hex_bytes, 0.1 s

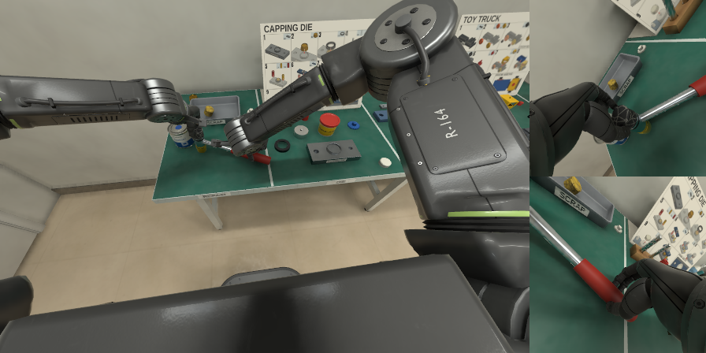R -38 460 390, 0 100 0, 23 0 97, 23, tips 11 21 104, 20 57 105, 5 57 105, -9 36 47, -18 35 42. L -217 394 430, -14 99 4, -8 3 -100, 17, tips 11 -19 104, 12 -59 105, 5 -38 53, -8 -36 47, -18 -35 43. Base. Camera 491, 0 84 55, 100 0 0

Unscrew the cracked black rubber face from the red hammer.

800800800800800800E698008008008008008008008008008008008008008008008037FC804800800800F857D287381C7EA7A081F800800800800800800800800800800800800
